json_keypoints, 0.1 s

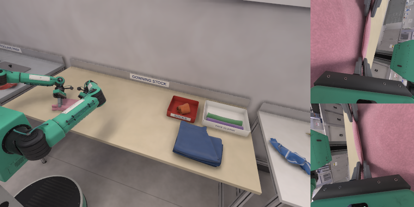R 573 -47 26, -80 16 -58, 60 11 -79, 9. L 543 97 26, -70 -43 -58, -60 -10 79, 5. Base. Camera -225 -852 901, 76 18 -62, 28 -96 7
{"right": {"points": [668.6, -65.8, 95.8, 564.2, -48.2, 37.5, 581.4, -45.0, 14.7]}, "left": {"points": [626.9, 148.5, 95.9, 535.9, 96.2, 36.4, 551.0, 98.7, 16.5]}, "base": [0.0, 0.0, 0.000]}

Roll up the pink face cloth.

{"right": {"points": [666.3, -66.5, 98.0, 562.0, -48.9, 39.6, 579.0, -45.8, 17.0]}, "left": {"points": [625.1, 147.9, 97.8, 534.6, 95.7, 37.7, 548.3, 98.0, 19.4]}}
